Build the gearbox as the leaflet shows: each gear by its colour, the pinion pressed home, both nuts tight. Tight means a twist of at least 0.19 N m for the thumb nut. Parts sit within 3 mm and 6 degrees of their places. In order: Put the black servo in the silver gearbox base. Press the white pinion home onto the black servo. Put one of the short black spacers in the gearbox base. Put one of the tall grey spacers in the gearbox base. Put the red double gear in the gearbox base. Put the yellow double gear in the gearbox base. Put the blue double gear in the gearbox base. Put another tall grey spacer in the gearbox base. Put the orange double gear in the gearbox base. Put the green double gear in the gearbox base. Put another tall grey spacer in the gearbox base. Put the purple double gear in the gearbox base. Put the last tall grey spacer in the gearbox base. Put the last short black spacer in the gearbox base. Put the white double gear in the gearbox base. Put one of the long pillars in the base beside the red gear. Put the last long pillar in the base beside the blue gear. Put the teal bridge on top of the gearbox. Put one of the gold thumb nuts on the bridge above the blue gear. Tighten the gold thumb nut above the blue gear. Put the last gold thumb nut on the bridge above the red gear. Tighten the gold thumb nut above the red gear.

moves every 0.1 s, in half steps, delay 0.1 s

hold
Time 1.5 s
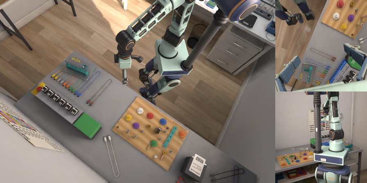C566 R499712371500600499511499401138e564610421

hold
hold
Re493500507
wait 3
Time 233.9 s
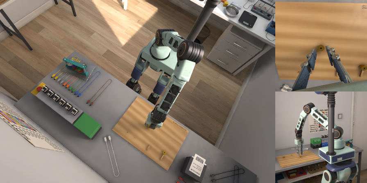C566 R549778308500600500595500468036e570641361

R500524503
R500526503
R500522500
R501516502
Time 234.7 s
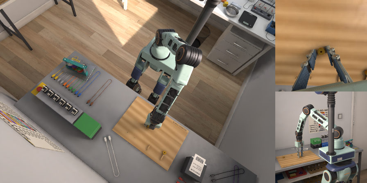C566 R549785308500600500595500468036e569645358

R500500500500500500482
hold
hold
hold
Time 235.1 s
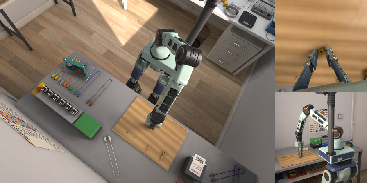C566 R549785308500600500595500468025e569645358

hold
hold
R500452500
R500412500
R498432501
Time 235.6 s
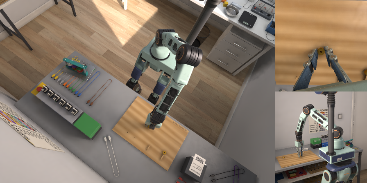C566 R549781308500600499595500468025e570643360

R500480500502500499500
hold
hold
R493488507500498500500
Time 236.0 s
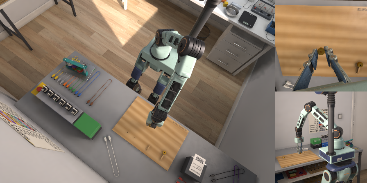C566 R549772308501600500595499468025e570638364

R482476513500494500500
R458470531500488500500
R432470549500480500500
R414472562500474500500e451466538
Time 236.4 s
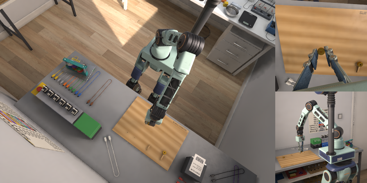C566 R545768312500600500596500473025e567634368

R404474569502470499500e448468538
R403478570502470499500
R401482572501470502500
R403486570501470502500
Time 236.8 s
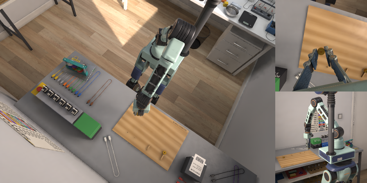C566 R524762326501600499600499494025e555627376

R403486570501468502500
R403488570501468502500
R401490574500470500500
R402490573502470499500
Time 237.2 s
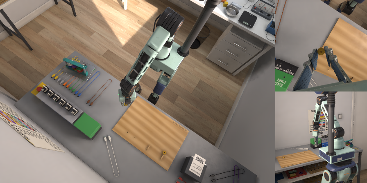C566 R503759342501600499598499518025e542623385

R404490572501468502500
R401490572501468502500e456504527
R398490571501470502500
R400492570500470500500
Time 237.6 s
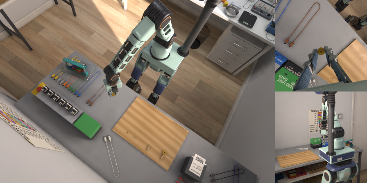C566 R481757359501600500591499541025e530623392

R398492571500468500500
R398492574501468502500
R401490572500470503500
R402490573500470503500
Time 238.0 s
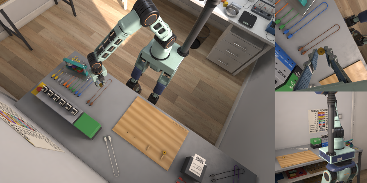C566 R459755374502600500579498561025e518627399

R402492573501468502500
R403494570500468500500e445532530
R402496569498470501500
R400496573500470503500
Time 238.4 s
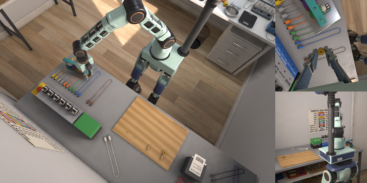C566 R437753390502600501562499578025e506632407

R402496573501470502500
R401494572501468502500
R402496569500470503500
R408498564500472503500
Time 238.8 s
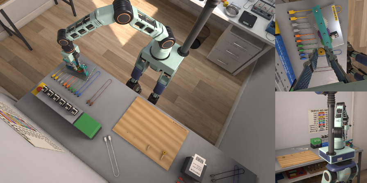C566 R415752406502600501542498591025e492643416

R419498556498476501500
R435498547500480503500
R451502535500484503500
R468502523501490502500
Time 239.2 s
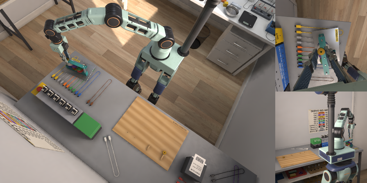C566 R398752419501600500524499597025e482659424

R481504511501494502500
R491502504
hold
R500500500
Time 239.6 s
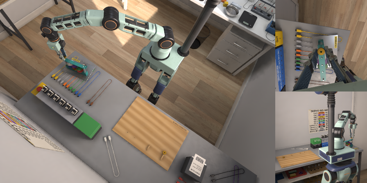C566 R393753422501600501519499598025e479665426

R500500500
hold
R498502501
R497508500
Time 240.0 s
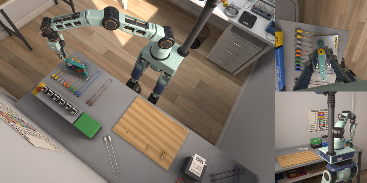C566 R393753423500600501519499598025e479665426

R499510498
R500510500
R500510500
R500510500
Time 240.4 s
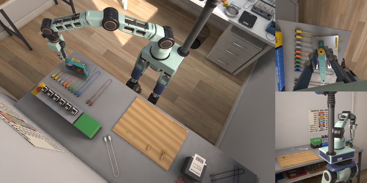C566 R393755422500600501519499598025e478666426

hold
hold
R500504500500550500500
R501504502500600500500
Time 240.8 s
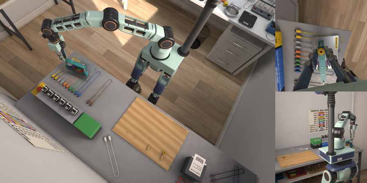C566 R393755422500600501524499597025e478666426

R501504502500616500500
R501504502500620500500
R500502500500620500500e499504478
R500502500500616500500
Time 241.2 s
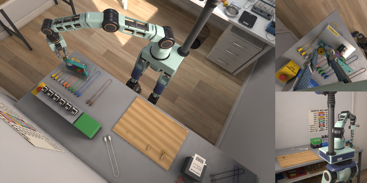C566 R393755422500600500590500544025e478666424

R500502500500618500500
R500502500500618500500
R500502500500616500500
R500504500500616500500
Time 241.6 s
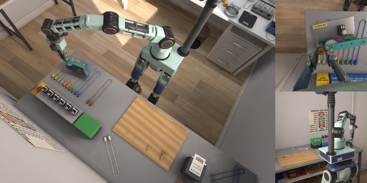C566 R393755422500600499591500457025e479667420

R500504500500616500500
R498502501500618500500
R498502501499616498500
R498502501500616500500e499512481
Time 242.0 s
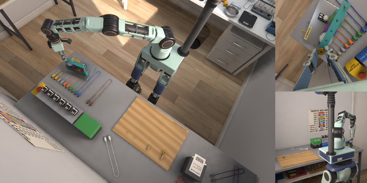C566 R393755422500600499524499403025e479667417

R498502501500618500500
R498502501500618500500
R498502501500618500500
R498502501500618500500
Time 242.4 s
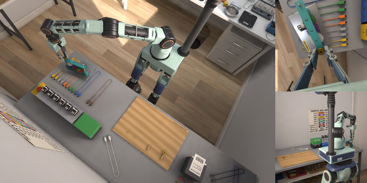C566 R392755422499600499439499420025e479670413

R498502501502616499500
R498502501502616499500
R498502501501616502500
R498502501501616502500
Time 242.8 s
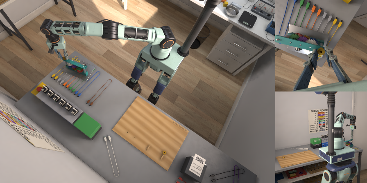C566 R392756422500600500400500497025e478672412

R498502501500618500500e499514486
R498502501500618500500
R498502501502618499500
R498502501502608499500
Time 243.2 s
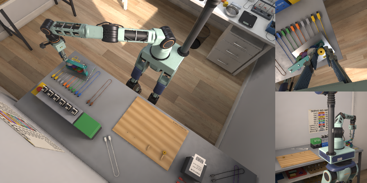C566 R392756422500600500435500576025e478674409

R498502501500566500500
R500502500501524502500
hold
R500502500500500500500
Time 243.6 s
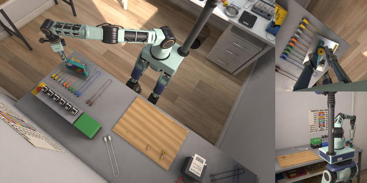C566 R393756422500600501471499596025e478675408

R498502501500500500514
R498502501500500500506
hold
hold
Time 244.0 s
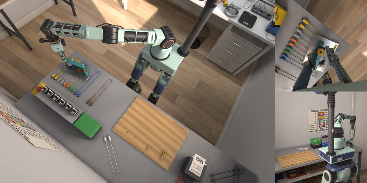C566 R392756423500600501471499596031e478675408

R502500499500492500500
R502498499500450500500
R500498497500406500500
R500498500500388500500
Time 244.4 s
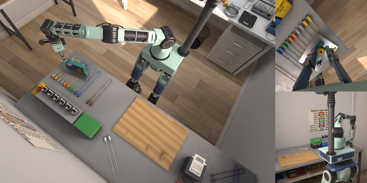C566 R392756422500600501447499585031e479674408

R500500500500384500500
R501498502500386500500e500496503
R501500502500384500500
R502502499500384500500
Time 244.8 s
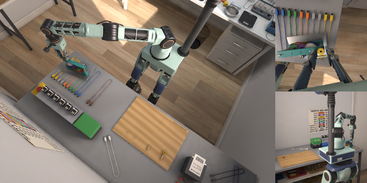C566 R392755422499600500401499513031e479672410

R500500500500384500500
R500498500500384500500
R500498500500384500500
R501500502500384500500
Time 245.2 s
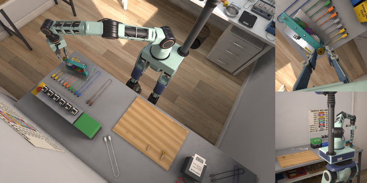C566 R392755422499600500427499432031e479671412

R501502502500384500500
R498500501500382500500
R500498500500382500500
R500498500500384500500
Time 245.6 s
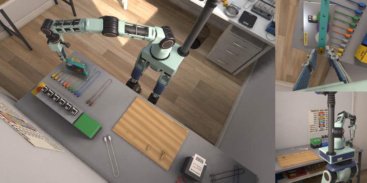C566 R392756422500600499507499400031e479669415

R500500500500384500500
R500502500500386500500e500498507
R500500500500386500500
R500500500500384500500
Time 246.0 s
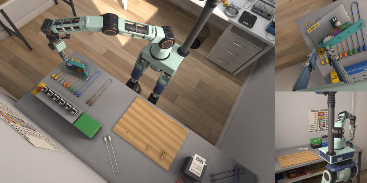C566 R393756422500600499581499442031e478668418

R498500501500382500500
R500500500500384500500
R499498498500386500500
R500498500500386500500
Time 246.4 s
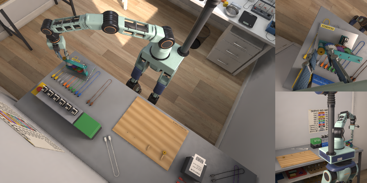C566 R393756422501600500596499527031e478667421

R500500500500384500500
R500502500498384501500
R500500500498392501487
R500500500500432500500
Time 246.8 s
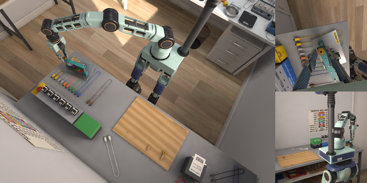C566 R393756422501600500541500591031e478666425

R500500500500478500500
hold
R500502500500500500500
hold
R500502500500500500504
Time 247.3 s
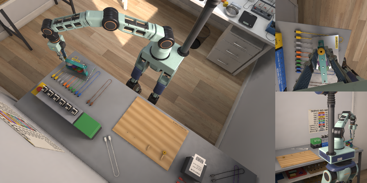C566 R393755422500600500522500598025e478666426

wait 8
R500502500500550500500
R500502500500600500500
R500502500500616500500e502500476
R500502500502616499500
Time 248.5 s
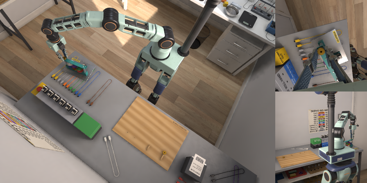C566 R393755422500600500565500576025e478666425

R500502500502616499500
R500500500500616500500
R500500500500616500500
R500502500500616500500
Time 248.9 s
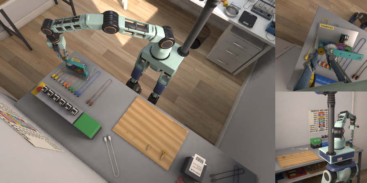C566 R393755422500600499600500498025e478667421

R500502500500616500500
R499502498500618500500
R499502498500616500500
R497502500500614500500
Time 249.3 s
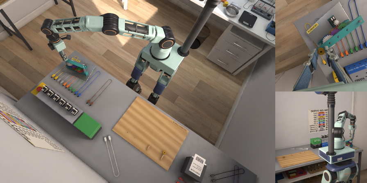C566 R393756422500600499561499421025e479667418

R500500500500616500490
R500500500500616500504
R500500500500616500500e497512482
R500500500500614500500
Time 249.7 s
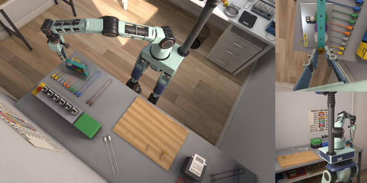C566 R392756422499600499478499403024e479669415

R500500500500614500500
R500500500500616500500
R500500500500616500500
R500500500500616500500
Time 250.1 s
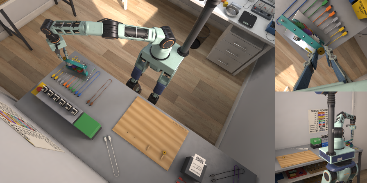C566 R392756422499600500411499455024e479671412

R500500500500616500500
R500500500500616500500
R500500500500616500500
R500500500500616500500e499514486
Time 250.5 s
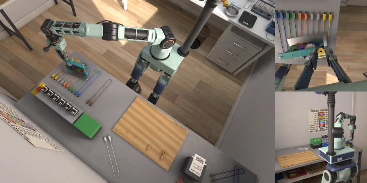C566 R392756423500600500409499541024e479672410

R500500500500616500500
R498500501502608499500
R498500501502566499500
R498500501500522500500
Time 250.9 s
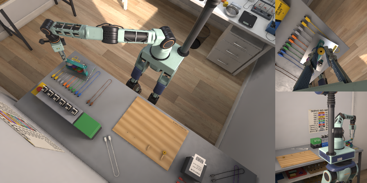C566 R393756422501600501467500594024e478675408

hold
hold
R498500501501500502514
R498500501501500502507
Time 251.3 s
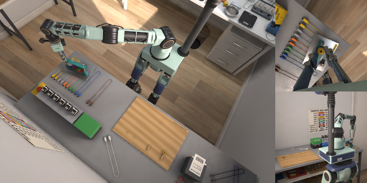C566 R393756422501600501471500596024e478675408

hold
hold
R502500499500474500500
R502500499500426500500
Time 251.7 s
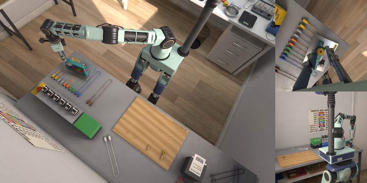C566 R393756423500600501469499595031e479675407

R500500500499394498500
R498502501499384498500
R500500500500384500500
R500498500500384500500
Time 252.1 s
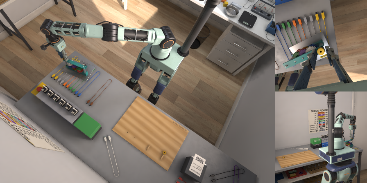C566 R392756423500600501410500544031e478674410

R502500499500386500500e501494504
R500502500500384500500
R499500498500384500500
R500498500500384500500
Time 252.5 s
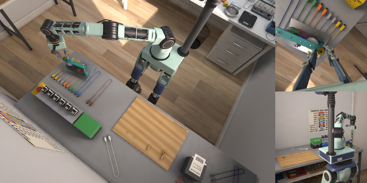C566 R392756422499600500409500459031e479672411

R501500502500382500500
R500500500500384500500
R500500500500384500500
R500500500500384500500e499494508
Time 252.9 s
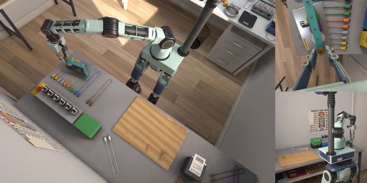C566 R392756422499600500474500403031e479669414

R502500499500386500500
R500500500500386500500
R500500503500384500500
R500500500500382500500
